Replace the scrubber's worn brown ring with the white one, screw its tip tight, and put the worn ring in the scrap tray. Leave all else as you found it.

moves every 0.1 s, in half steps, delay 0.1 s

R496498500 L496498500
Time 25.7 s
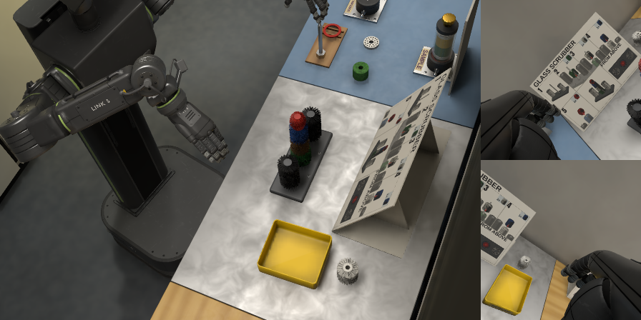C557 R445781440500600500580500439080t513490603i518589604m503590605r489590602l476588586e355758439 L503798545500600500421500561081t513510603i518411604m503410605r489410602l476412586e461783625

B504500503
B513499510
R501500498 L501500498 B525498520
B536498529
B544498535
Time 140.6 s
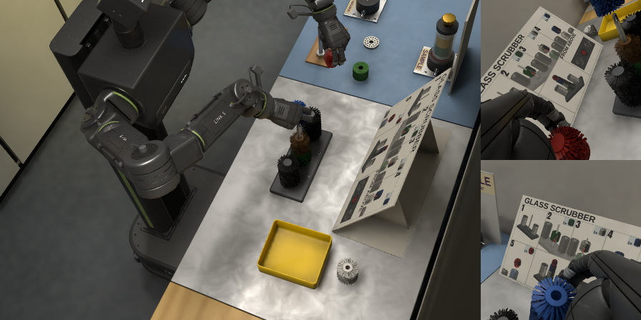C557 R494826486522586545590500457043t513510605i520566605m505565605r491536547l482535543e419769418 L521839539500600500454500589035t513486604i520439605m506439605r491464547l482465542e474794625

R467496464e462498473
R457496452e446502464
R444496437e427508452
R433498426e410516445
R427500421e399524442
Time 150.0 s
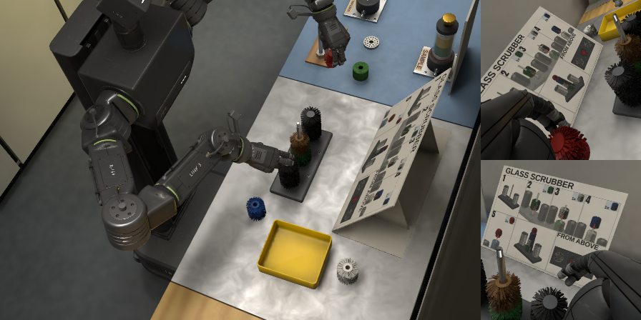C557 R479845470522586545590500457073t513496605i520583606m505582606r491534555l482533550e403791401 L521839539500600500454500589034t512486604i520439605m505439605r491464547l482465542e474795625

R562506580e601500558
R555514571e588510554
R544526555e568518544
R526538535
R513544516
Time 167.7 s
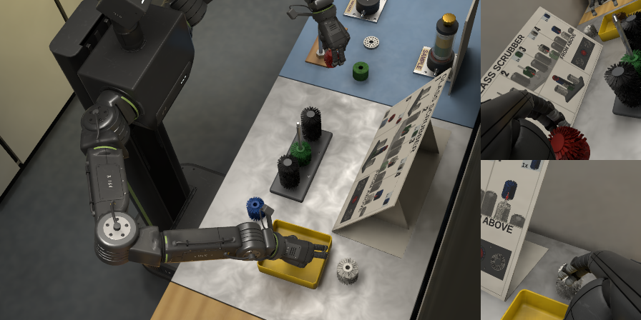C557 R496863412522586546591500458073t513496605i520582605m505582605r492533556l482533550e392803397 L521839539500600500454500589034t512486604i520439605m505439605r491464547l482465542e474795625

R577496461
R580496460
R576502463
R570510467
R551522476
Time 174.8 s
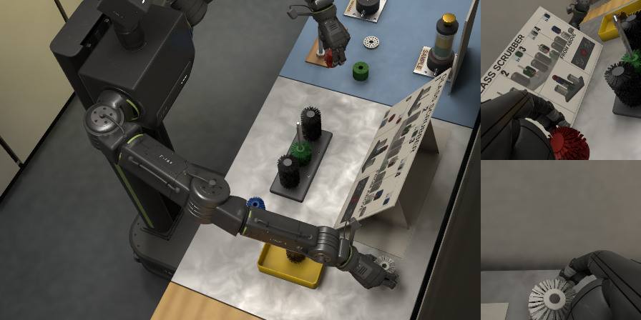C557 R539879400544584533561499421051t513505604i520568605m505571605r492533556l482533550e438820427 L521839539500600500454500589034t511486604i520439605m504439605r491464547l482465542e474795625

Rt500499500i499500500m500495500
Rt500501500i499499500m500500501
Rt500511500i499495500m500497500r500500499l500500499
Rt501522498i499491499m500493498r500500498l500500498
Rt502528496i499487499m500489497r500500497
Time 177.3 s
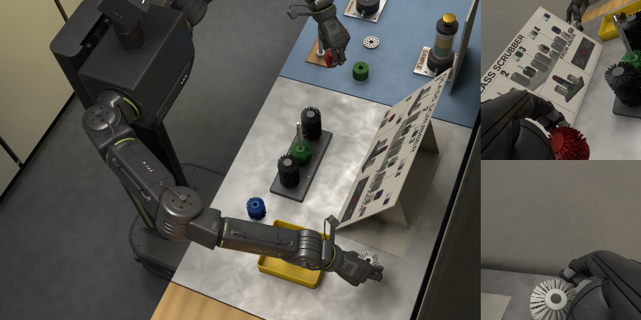C557 R528864399537584541575499434046t512508604i520567605m505567605r491535547l482535543e423807410 L521839539500600500454500589034t512486604i520439605m504439605r491464547l482465542e474795625

R427432539500484500500
R428430548502486501500
R428432552502488501500
R429432555502488501500e433450478
R429432555502488501500e432454482
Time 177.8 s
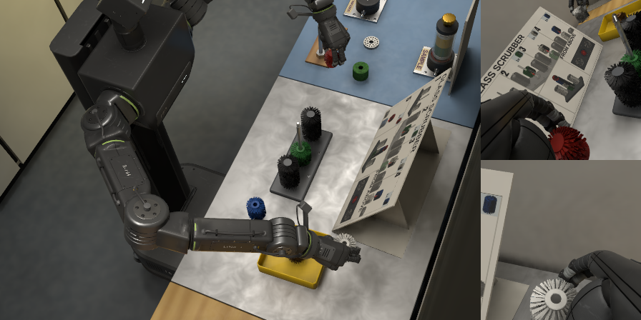C557 R514851406532584544582499443046t512508604i520567605m505567605r492536547l482535543e408797402 L521839539500600500454500589034t512486604i520439605m504439605r491464547l482465542e474795625

R428432557502488501500e435458485
R428432558502488501500
R428432558500488500500
R428430557500488500500
R428432557502488501500
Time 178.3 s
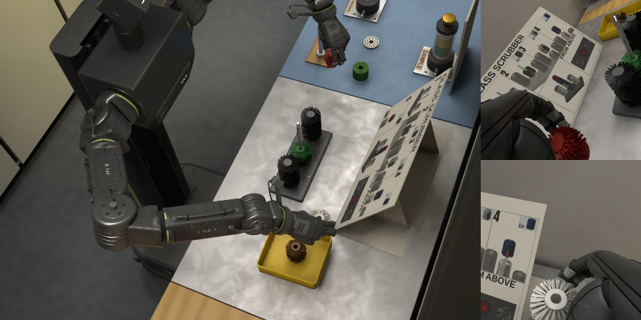C557 R501838417529583547586498449046t512508604i520567605m505567605r492536547l482535543e394788399 L521839539500600500454500589034t512486604i520439605m504439605r491464547l482465542e474795625

R432434558501488503500
R440442564501490503500
R450448572499490502500e473480502
R464458580500492500500e491472507
R477468586
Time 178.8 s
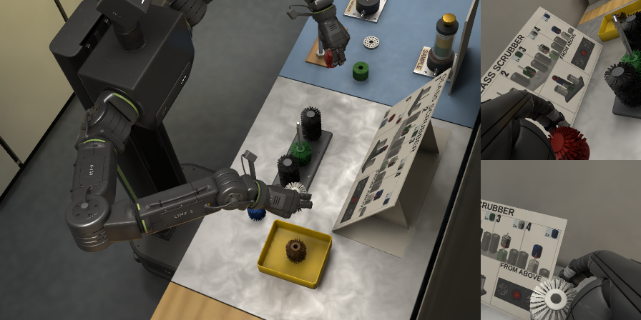C557 R489826430525584549589499455046t512508604i520567605m505567605r492536547l482535543e384785399 L521839539500600500454500589034t512486604i520439605m504439605r491464547l482465542e474795625

R491480594
R501488600
R510492604
R513492608
R513494608e571462532
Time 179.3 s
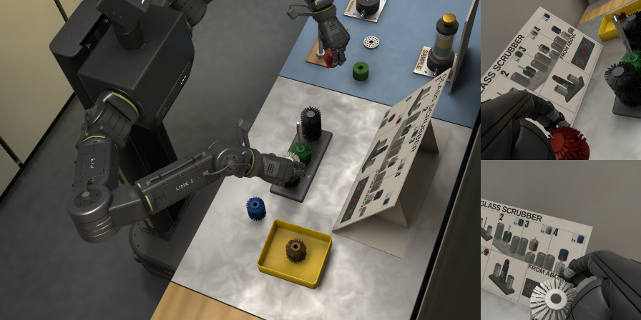C557 R487821448524584549590499457046t512508604i520567605m505567605r492536547l482535543e389779401 L521839539500600500454500589034t512486604i520439605m504439605r491464547l482465542e474795625

R512494609e575462538
R512494609e577462543
R512496609e579468549
R513500612e581472554
R512504611e582478558
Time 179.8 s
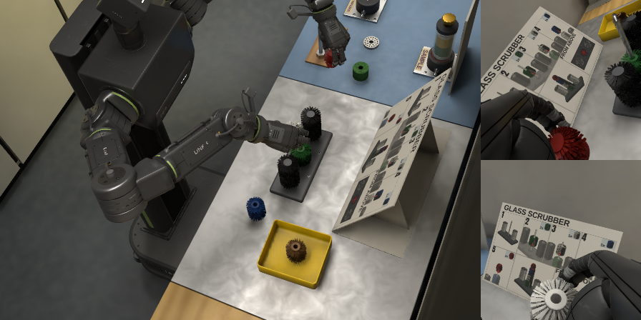C557 R491821470524584549590499457046t512508604i520567605m505567605r492536547l482535543e404772408 L521839539500600500454500589034t512486604i520439605m504439605r491464547l482465542e474795625

R508510590e569488548
R503514560e550498532
R500522530e532508516
R497526512e521514507
R497522503
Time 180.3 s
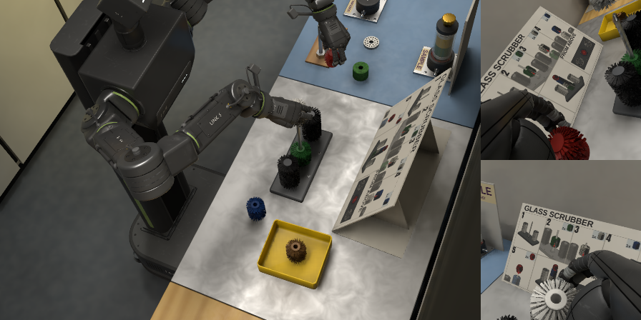C557 R494823486524584549590499457046t512508604i520567605m505567605r492536547l482535543e416769416 L521839540500600499454500589034t512486604i520439605m504439605r491464547l482465542e474795625

hold
hold
hold
hold
hold
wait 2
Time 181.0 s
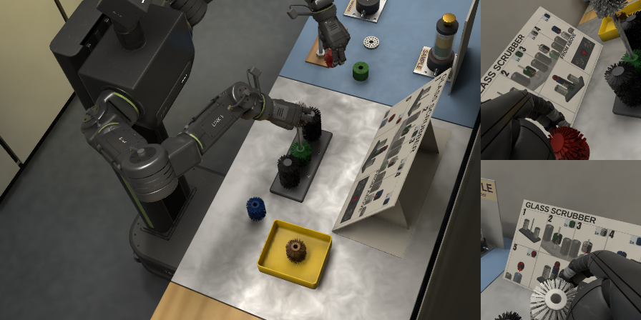C557 R494826487524584549590499457046t512508604i520567605m505567605r492536547l482535543e418771417 L521839539500600499454500589034t512486604i520439605m504439605r491464547l482465542e474795625

R500500496
hold
hold
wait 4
R498502499
R498506499
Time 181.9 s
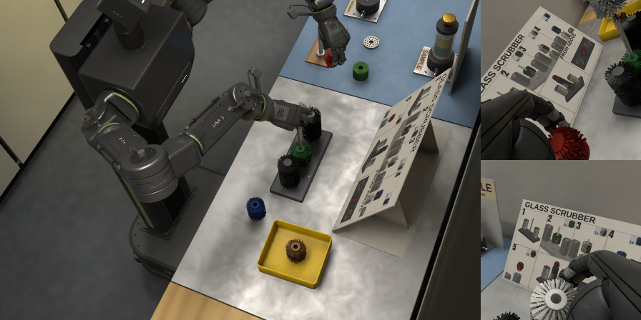C557 R494826486524584549590499457046t512508604i520567605m505567605r492536547l482535543e418771416 L521839539500600500454500589034t512486604i520439605m504439605r491464547l482465542e474795625

R498508499
R498510499
R497510501
R497510501
R496510500
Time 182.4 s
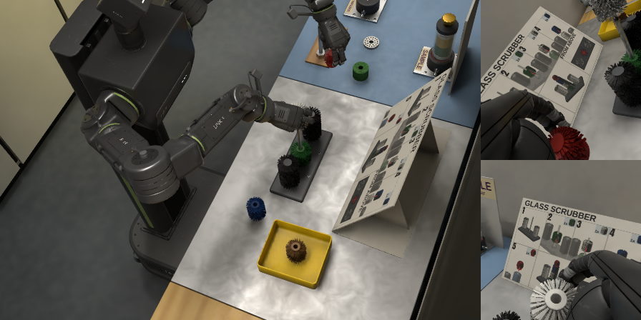C557 R494828486524584549590499457046t512508604i520567605m505567605r492536547l482535543e418772416 L521839539500600500454500589034t512486604i520439605m504439605r491464547l482465542e474795625

R496510498
R497510497
R497510497
R498510499
R498512499
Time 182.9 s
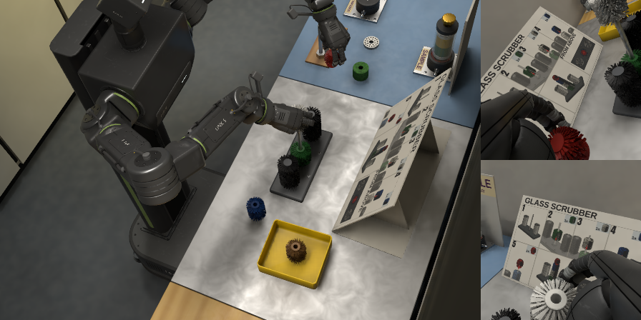C557 R494830486524584549590499457046t512508604i520567605m505567605r492536547l482535543e419773416 L521839539500600499454500589034t512486604i520439605m504439605r491464547l482465542e474795625

R497510501
R498510499
R496508498
R496508498
R496508498
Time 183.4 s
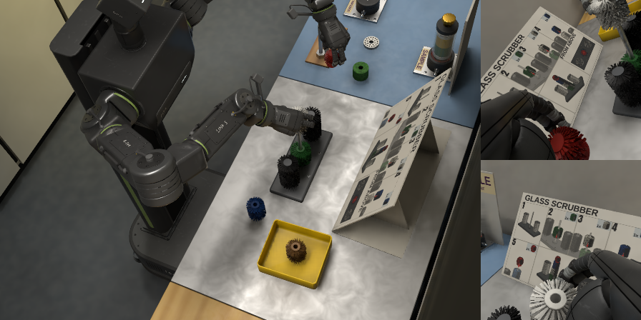C557 R494832486524584549590499457046t513508604i520567605m505567605r492536547l482535543e420775416 L521839539500600499454500589034t512486604i520439605m504439605r491464547l482465542e474795625

hold
hold
hold
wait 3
Lt504472492i498513497m501514495
hold
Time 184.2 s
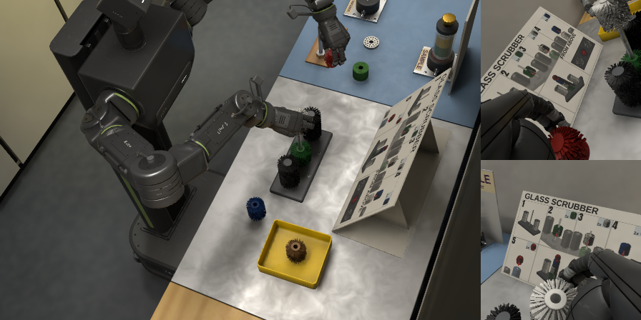C557 R494833486524584549590499457046t513508604i520567605m505567605r492536547l482535543e420776416 L521839539500600500454500589034t512486604i520439605m504439605r491464547l482465542e474795625

hold
R498500499
R498502499
R498506499
R496510498
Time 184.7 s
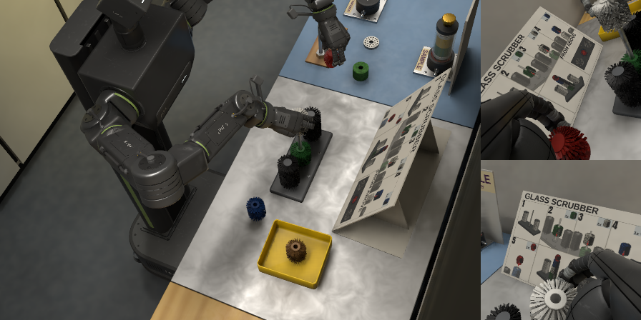C557 R494833486524584549590499457046t513508604i520567605m505567605r492536547l482535543e421776416 L521839539500600500454500589035t513486604i519439605m506439605r491464547l482465542e474795625

R496514498e504504502
R496514498
R498514499
R496514498
R498514499
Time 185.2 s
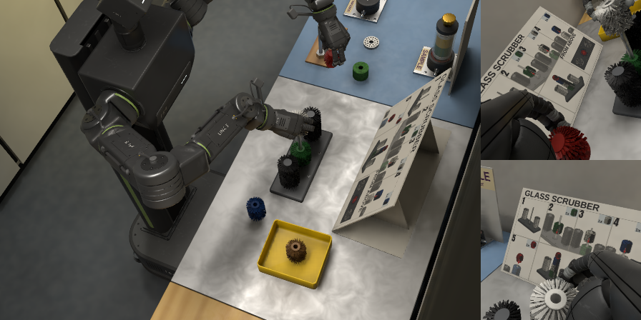C557 R494836486524584549590499457046t513508604i520567605m505567605r492536547l482535543e421777416 L521839539500600500454500589035t513486604i519439605m506439605r491464547l482465542e474795625

R498516499
R498516499
R498514499 Lt501472492i499513497
R498512499
R496512498
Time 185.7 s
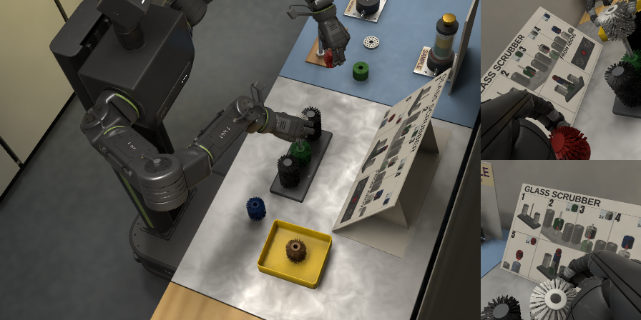C557 R494839486524584549590499457046t512508604i520567605m505567605r492536547l482535543e422779415 L521839539500600500454500589035t513486604i520439605m506439605r491464547l482465542e474795625

R496514498
R496514498
R498514499
R497514501
R497514501
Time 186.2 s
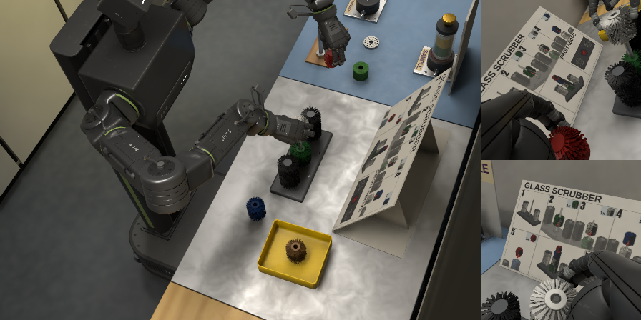C557 R494842486524584549590499457046t512508604i520567605m505567605r492536547l482535543e423781415 L521839539500600500454500589034t512486604i520439605m506439605r491464547l482465542e474795625

R497516501
R496516498
R498516499
R498514499
R498514499e506506502
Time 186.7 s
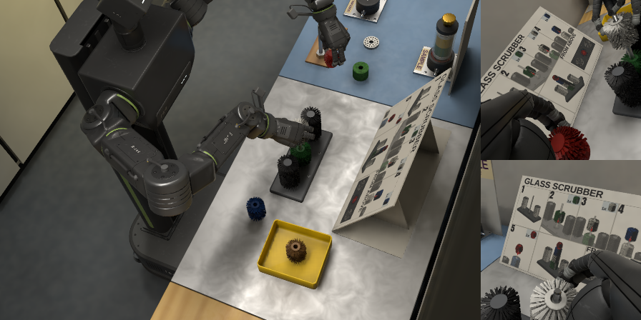C557 R494845486524584549590499457046t512508604i520567605m505567605r492536547l482535543e424784415 L521839539500600500454500589034t512486604i520439605m506439605r491464547l482465542e474795625

R498514499
R498514499
R498516499
R498516499
R498516499
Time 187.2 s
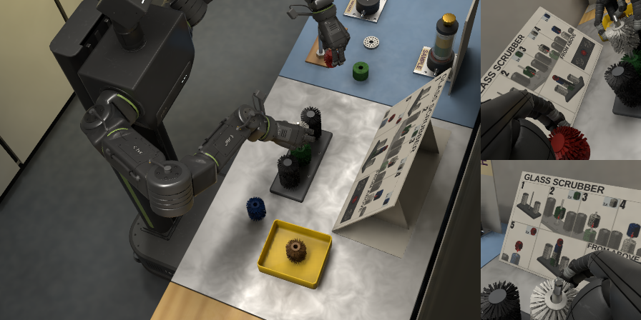C557 R494848486524584549590499457046t512508604i520567605m505567605r492536547l482535543e425786415 L521839539500600499454500589034t512486604i520439605m506439605r491464547l482465542e474795625

R498514499
R498514499
R496514498 Lt503472492m499514495
R496514498
R499514497
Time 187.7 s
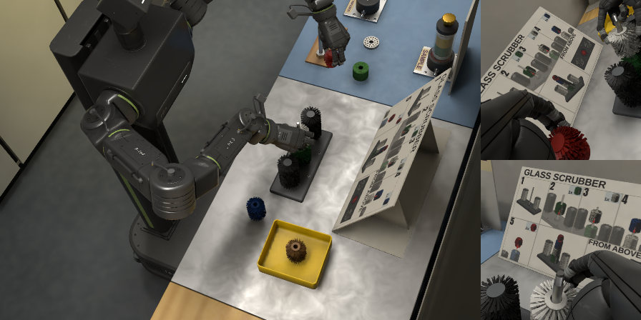C557 R494852486524584549590499457046t512508604i520567605m505567605r492536547l482535543e426788415 L521839539500600500454500589034t512486604i520439605m506439605r491464547l482465542e474795625

R498514499
R498514499
R498514499
R498514499
R498514499
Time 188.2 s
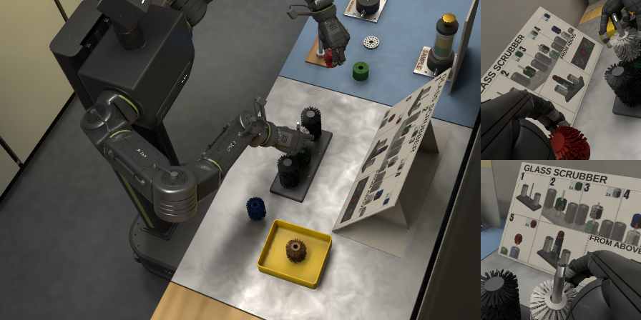C557 R494855486524584549590499457046t512508604i520567605m505567605r492536547l482535543e426791415 L521839539500600499454500589034t512486604i520439605m506439605r491464547l482465542e474795625

R498514499
R498514499e507506505
R498512499
R498508499
hold
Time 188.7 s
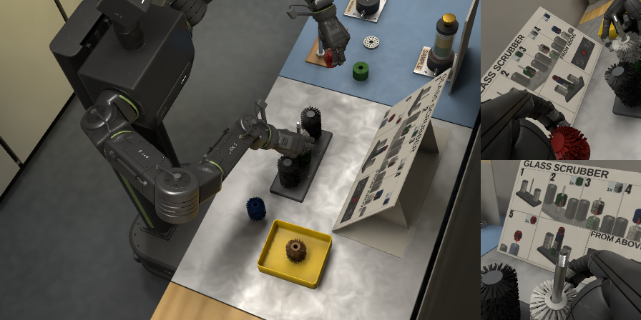C557 R494858486524584549590499457046t512508604i520567605m505567605r492536547l482535543e427793415 L521839539500600500454500589034t512486604i520439605m506439605r491464547l482465542e474795625

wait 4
Rt501513499i499493499m500494499
Rt500499500i500499500m500499500
Ri500501500m500501500
R498500499t500499500i500502500m500502500
Rt500499500i500503500m500503500
Rt500498500i500503500m500503500
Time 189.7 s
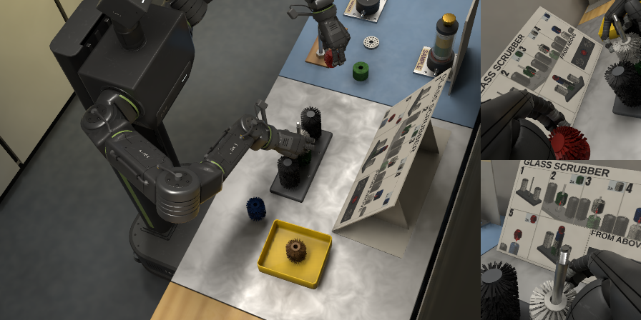C557 R494858486524584549590499457050t512505604i520568605m505568605r492536547l482535543e427793415 L521839539500600500454500589034t512486604i520439605m506439605r491464547l482465542e474795625

Rt501493500i500508500m500508500r500500502l500499503
Rt501491500i500512500m500512500r500499503
Rr500498504l500498507
Rt500497500r500499504
Rr500500503l500500505
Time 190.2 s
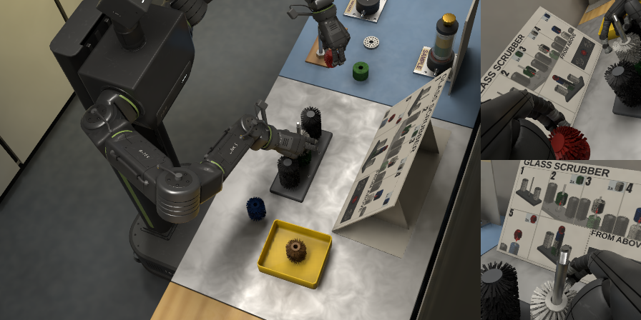C557 R494858487524584549590499457071t513497604i520580606m505580606r492535550l482534546e427793415 L521839539500600499454500589034t512486604i520439605m506439605r491464547l482465542e474795625

Rr500500503l501500505
hold
Rr500500502
Rr500500501l500500502
Rl500500501
Rl500500499
hold
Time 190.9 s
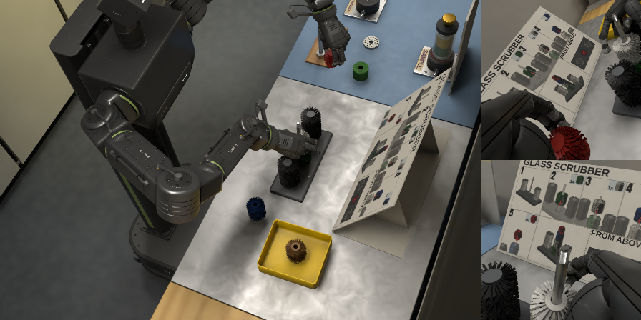C557 R494858486524584549590499457073t512496604i520582605m505582605r492534555l482533553e427793415 L521839539500600499454500589034t512486604i520439605m506439605r491464547l482465542e474795625

hold
R496488498
R496474500
R496456500l500500499
R494446498 Lt504472492m499514495
R491438490l500500498e479452498
R484436480
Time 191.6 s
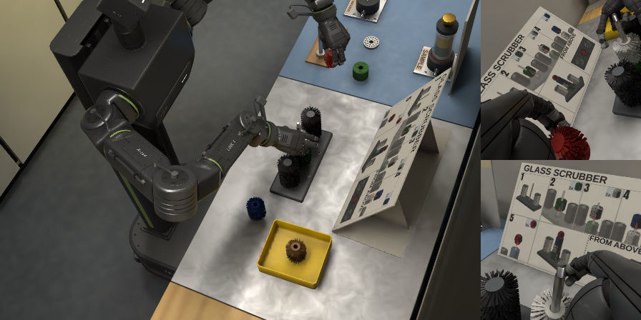C557 R494853486524584549590499457073t512496604i520582605m505582605r492534555l482533552e426790415 L521839539500600500454500589034t513486604i520439605m505439605r491464547l482465542e474795625

R470446463
R455460448499500502500
R443478435497500501500
R435492427e412492452
R431498423497500501500
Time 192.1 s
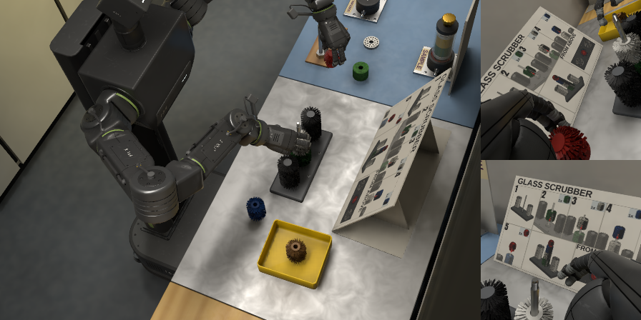C557 R488843479524584549590499457073t512496604i520582605m505582605r492534555l482533550e416782409 L521839539500600499454500589034t514486604i520439605m505439605r491464547l482465542e474795625

R429500422497500503500
R429502422 Lt501472492
R431504421497500503500
R431506421e378544464
R431508423497500503500e374562469
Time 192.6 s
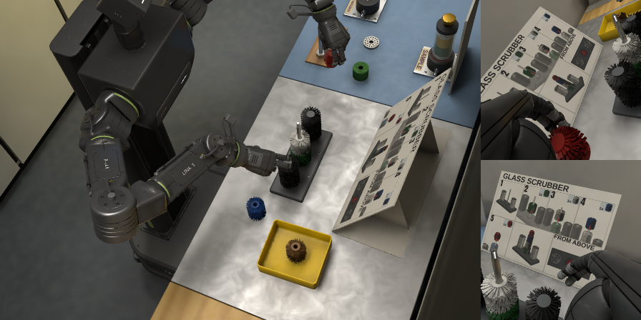C557 R475843464524585547590499457073t512496604i520582605m505582605r492534555l482533550e394784400 L521839539500600499454501589034t513486604i520439605m505439605r491464547l482465542e474795625

R436516432e384566477
R444528442497498503500e405562488
R460550455e437558495
R476568470e467550497
R485584483e491538496
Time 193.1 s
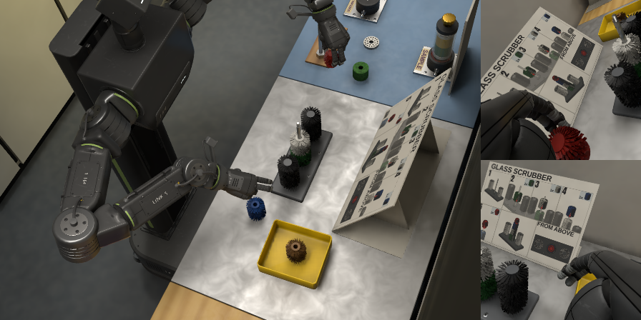C557 R463848451522586546590499457073t512496604i520582605m505582605r492534555l482533550e372796396 L521839539500600499454500589034t513486604i520439605m505439605r491464547l482465542e474795625

R493590491
R496588498
R497578501
R496564500
R496548500
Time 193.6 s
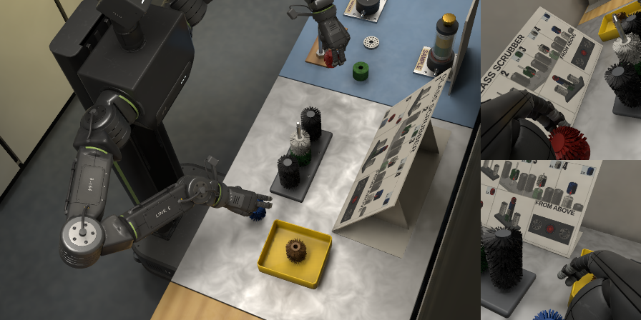C557 R461864449522586546591500458073t512496604i520582605m505582605r492534555l482533550e373803396 L521839539500600500454500589034t513486604i520439605m505439605r491464547l482465542e474795625

R496530500
hold
Lt501472492i499512497
hold
hold
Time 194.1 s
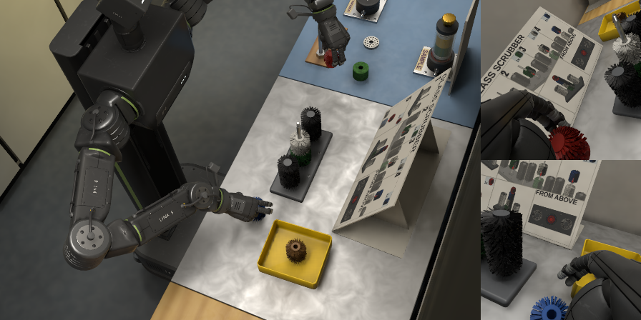C557 R461871449522586546591500458073t512496604i520582605m505582605r492534555l482533550e375806396 L521839539500600500454500589034t513486604i520439605m505439605r491464547l482465542e474795625

hold
hold
R499498502
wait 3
R497502501
R497506501
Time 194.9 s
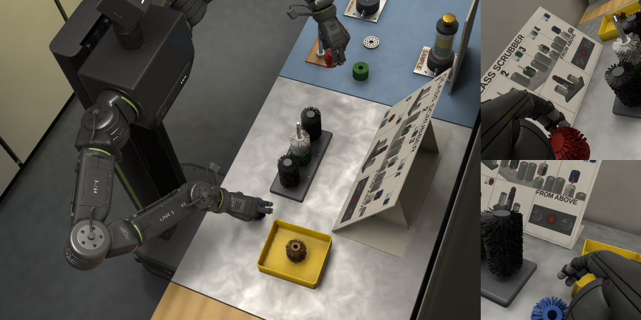C557 R461871449522586546591500458073t512496604i520582605m505582605r492534555l482533550e375806396 L521839539500600500454500589034t512486604i520439605m505439605r491464547l482465542e474795625

R497510501
R497514501
R497518501
R497522501
R498526499
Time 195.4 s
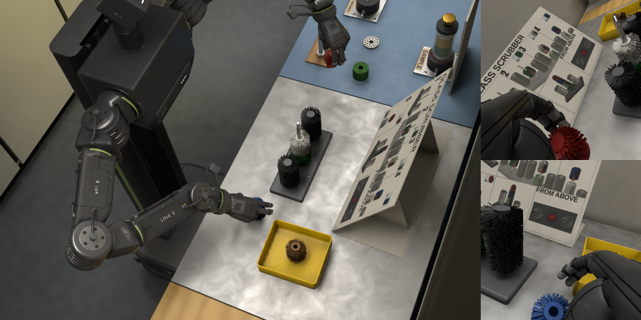C557 R461873449522586546591500458073t512496604i520582605m505582605r492534555l482533550e376807396 L521839539500600500454500589034t512486604i520439605m505439605r491464547l482465542e474795625

R498526499
R498524499
R498520499
R498516499
R497512501
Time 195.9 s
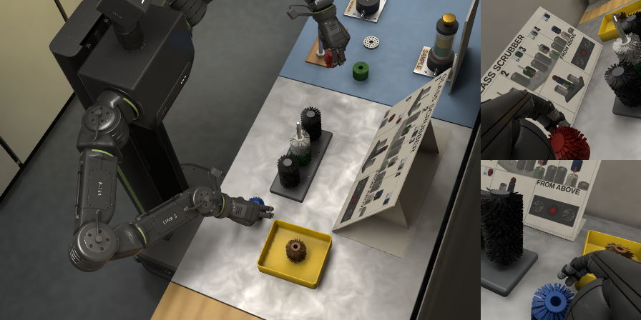C557 R461878449522586546591500458073t512496604i520582605m505582605r492534555l482533550e377810396 L521839539500600500454500589034t512486604i520439605m505439605r491464547l482465542e474795625

hold
hold
hold
hold
Rt500505500i500495500m500495500
hold
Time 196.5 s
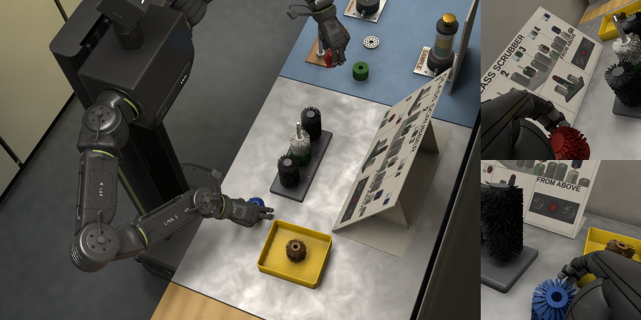C557 R461880449522586546591500458073t512496604i520582605m505582605r492534555l482533550e377811396 L521839539500600500454500589034t512486604i520439605m505439605r491464547l482465542e474795625

Rt500505500m500495500
Rt500504500i500495500m500495500
Rt500505500i500495500m500495500
Ri500495500m500495500
Rt500504500i500495500m500495500
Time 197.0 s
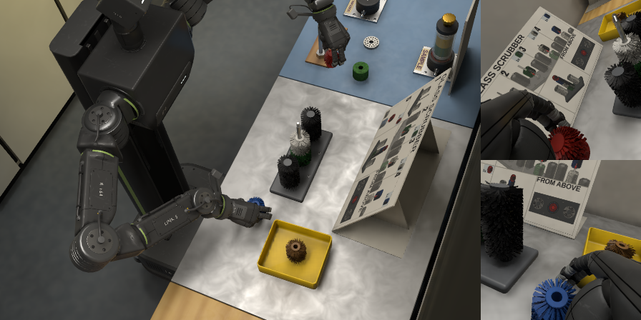C557 R461880449522586546591500458057t513504605i520573605m505574605r492534555l482533550e377811396 L521839539500600500454500589034t512486604i520439605m505439605r491464547l482465542e474795625

Rt500504500i500495500m500495500
Rt500504500i500495500m500495500
Rt500504500i500495500m500495500
Rt500504500i500495500m500495500
Rt500500499i500499500m500499500
Rt500510500i499497500m500496499l500500499
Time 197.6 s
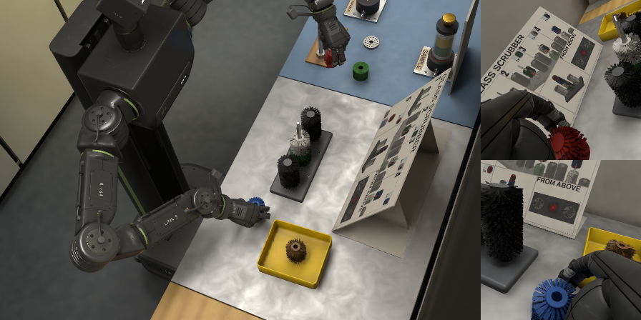C557 R461880449522586546591500458046t513508605i520566605m505567606r492534555l482533550e377811396 L521839539500600500454500589034t512486604i520439605m505439605r491464547l482465542e474795625

Rt501520498i499493499m500492498r500500497l500500498
Rt502526496i499489498m500489497l501500498
Ri499488498l501500498
Rt502525494i499486497m500486496r500500498l501500498
Rr500500498
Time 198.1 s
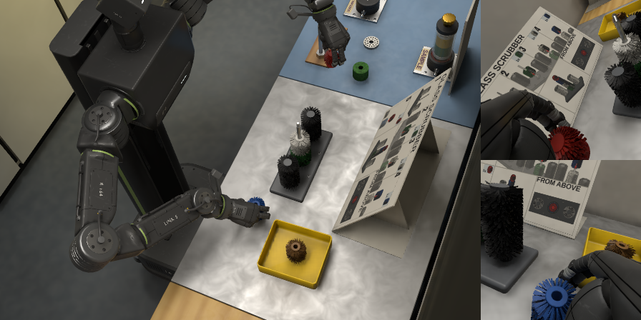C557 R461880449522586546591500458043t513511605i520566605m505566605r492534553l483533548e377811396 L521839539500600500454500589034t512486604i520439605m505439605r491464547l482465542e474795625

Rt501525495r500500498l500500498
hold
Rm500488497r500500498l500500498
hold
hold
R498488499r500501498l500501498e502492501
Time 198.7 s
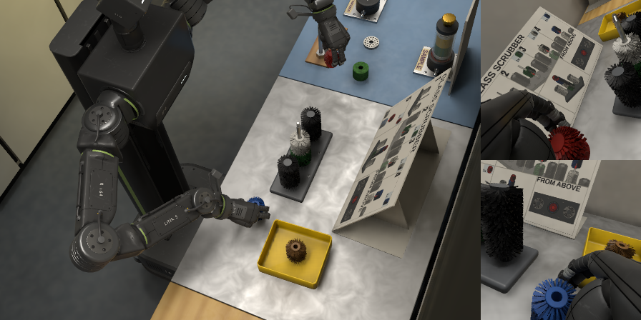C557 R461880449522586546591500458043t513510605i520565605m505565605r492534549l482533545e377811396 L521839539500600500454500589034t512486604i520439605m505439605r491464547l482465542e474795625

R498476499e496484498
R498456499e492474499
R497440501e481476499 Lt503472492i498513497
R497420501t502526495r499501499l500501499e472476499
R497408501e470474500 Le500498500
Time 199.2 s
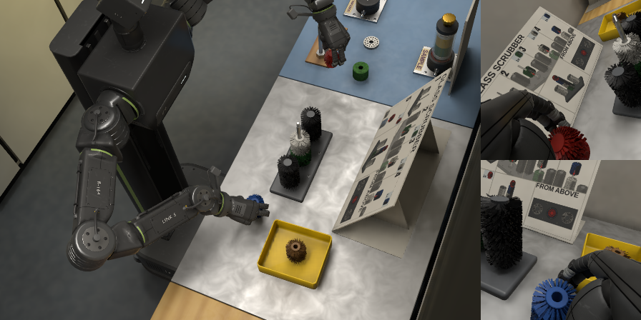C557 R461874449522586546590500457042t512510604i520565605m505565605r492535548l482534543e376807396 L521839539500600500454500589034t512486604i520439605m505439605r491464547l482465542e474795625

R499400502e473468502
R502398505
R506398511
R511400515
R517400522
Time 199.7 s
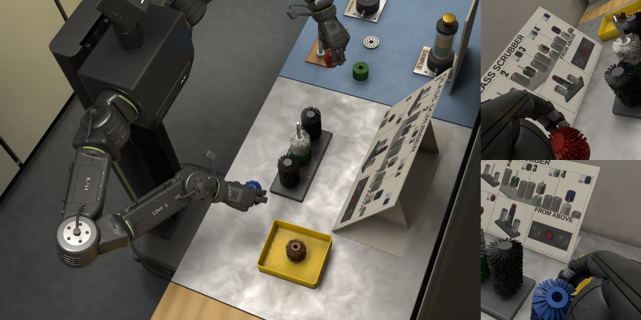C557 R462855449522586545590500457042t512510604i520565605m505565605r491535547l482535543e371802396 L521839539500600500454500589034t512486604i520439605m505439605r491464547l482465542e474795625

R522402529
R526402537e545444506
R529406540e551442508
R531412546e557438513
R535422550t503526495i498488498r500501500e566438519
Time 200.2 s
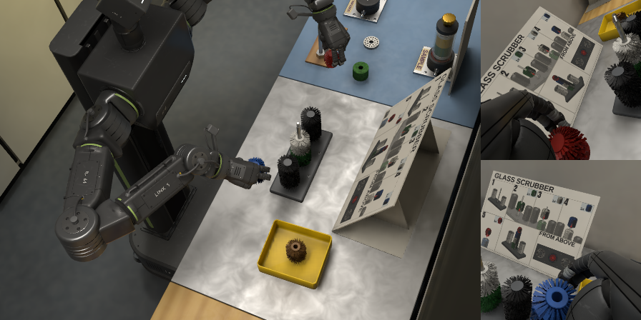C557 R466836455522586546590500457042t512510604i520565605m505565605r491535547l482535543e377792397 L521839539500600500454500589034t512486604i520439605m505439605r491464547l482465542e474795625

R539434556
R547446559
R552460567
R557474572
R562486578
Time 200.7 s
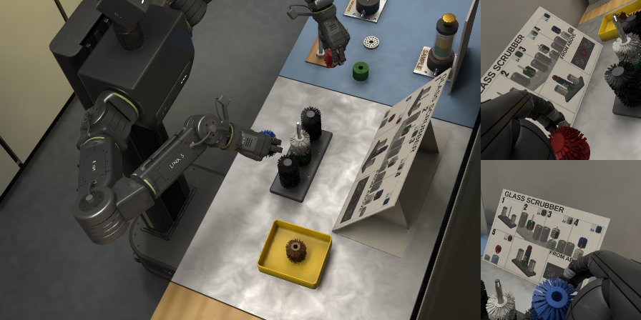C557 R475823466521586545591500458043t513510605i520565605m505565605r491536547l482535542e392781401 L521839539500600500454500589034t512486604i520439605m505439605r491464547l482465542e474795625

R567494583e607470556
R571502584e606476562
R568506581e600482566
R553512564
R534516543
